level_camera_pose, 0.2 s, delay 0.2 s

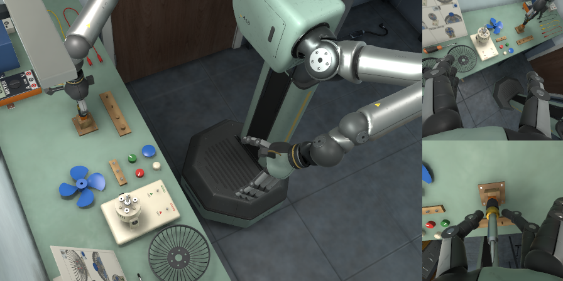R -292 1328 899, 1 100 0, -44 0 90, 33, tips 0 -26 145, 23 103 129, 0 24 147, -23 102 129. L 209 1049 550, -66 73 16, 3 -18 98, 126, tips 0 76 145, 23 -74 147, 0 -74 147, -23 -74 147. Base. Camera 2250, 10 86 51, 99 -11 0
R427832475501600500456500590033t500500500i500500500m500500500r500500500 L552762388434573516503482598126t500500500i500500500m500500500r500500500 B500500500

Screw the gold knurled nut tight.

R427832475501600501408501539023t500505498i500498501m500492498r500498502 L552762388434573515503482598126
